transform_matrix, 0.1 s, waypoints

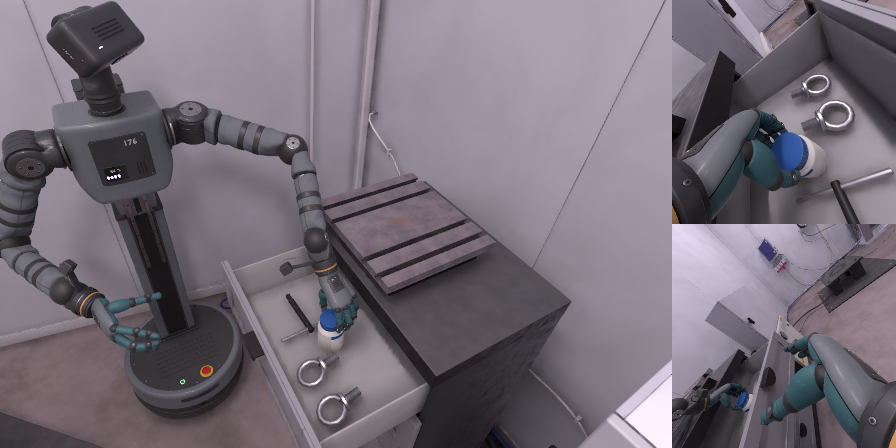R 427 -46 231, 27 95 -14, 96 -28 -6, 96, tips 15 -12 123, 21 102 125, 4 107 125, -13 107 121, -28 104 102. L 541 352 108, -3 0 -100, -99 -12 3, 56, tips 14 -10 125, 22 -81 126, 4 -79 125, -12 -72 122, -28 -74 109. Camera 1119 -20 1017, -64 41 -65, 50 86 4
right matrix: 0.093 0.960 0.265 0.427 0.121 -0.275 0.954 -0.046 0.988 -0.056 -0.142 0.231; gripper: 0.096; thumb: 0.015 -0.012 0.123; index: 0.021 0.102 0.125; middle: 0.004 0.107 0.125; ring: -0.013 0.107 0.121; little: -0.028 0.104 0.102
left matrix: 0.120 -0.992 -0.026 0.541 -0.993 -0.120 -0.001 0.352 -0.003 0.025 -1.000 0.108; gripper: 0.056; thumb: 0.014 -0.010 0.125; index: 0.022 -0.081 0.126; middle: 0.004 -0.079 0.125; ring: -0.012 -0.072 0.122; little: -0.028 -0.074 0.109

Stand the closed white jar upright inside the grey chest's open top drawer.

right matrix: 0.090 0.960 0.264 0.426 0.118 -0.274 0.955 -0.046 0.989 -0.055 -0.138 0.231; thumb: 0.015 -0.012 0.122; index: 0.021 0.106 0.124
left matrix: 0.111 -0.993 -0.031 0.540 -0.994 -0.111 -0.002 0.350 -0.001 0.031 -1.000 0.107; gripper: 0.070; thumb: 0.015 -0.001 0.124; index: 0.021 -0.091 0.126; middle: 0.005 -0.091 0.125; ring: -0.012 -0.088 0.122; little: -0.028 -0.089 0.110
